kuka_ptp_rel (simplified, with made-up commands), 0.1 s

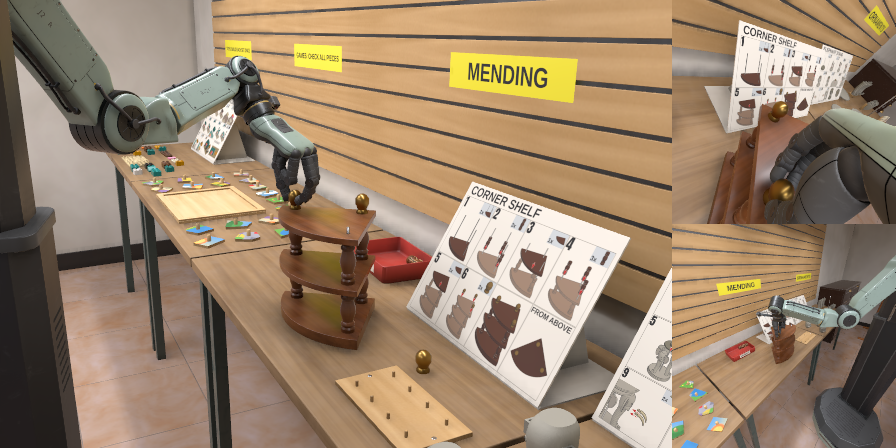R joints 41 30 74 -38 -104 85, 439 -480 249, 0 0 -100, -72 -70 0, 19, tips 20 37 148, 31 74 149, 8 76 149, -13 52 67. Torso joints 808. Base. Camera -854 -305 576, 94 -19 -29, -20 -98 0

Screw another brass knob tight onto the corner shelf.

PTP_REL {A1 0.15, A2 1.64, A3 -2.88, A4 0.40, A5 -1.51, A6 3.87}
GRIP(4.0)
SET_thumb({thumb_x 0.1, thumb_y 2.8, thumb_z -0.1})
